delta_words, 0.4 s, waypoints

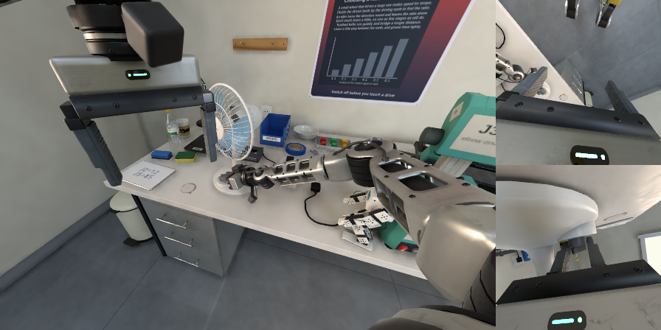R -92 434 558, -71 42 56, -62 0 -78, 31. L -108 125 193, 0 100 0, -90 0 -44, 110. Camera 487, 0 56 83, 100 0 0

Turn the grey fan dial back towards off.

R right 1 up 1 tipaway 0 open 15 L right 0
